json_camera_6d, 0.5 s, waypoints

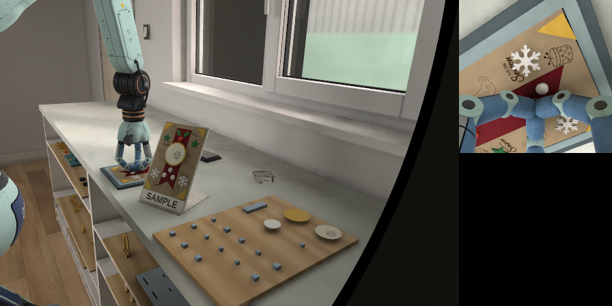R -276 49 967, -5 95 31, -91 -17 38, 0, tips 0 -8 134, 6 4 134, -7 4 134. Base. Camera 373, 4 -95 -31
{"arm": {"position": [-0.276, 0.049, 0.967], "rotation": [-0.415, 0.266, -0.870, -0.909, -0.169, 0.381], "gripper": 0.000, "thumb": [0.000, -0.008, 0.134], "index": [0.006, 0.004, 0.134], "middle": [-0.007, 0.004, 0.134]}, "base": [0.000, 0.000, 0.000]}

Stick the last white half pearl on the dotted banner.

{"arm": {"position": [-0.275, 0.055, 0.968], "rotation": [-0.415, 0.265, -0.870, -0.909, -0.169, 0.381], "gripper": 0.024, "thumb": [0.000, 0.014, 0.115], "index": [-0.021, -0.012, 0.103], "middle": [0.020, -0.012, 0.103]}, "base": [0.000, 0.000, 0.000]}
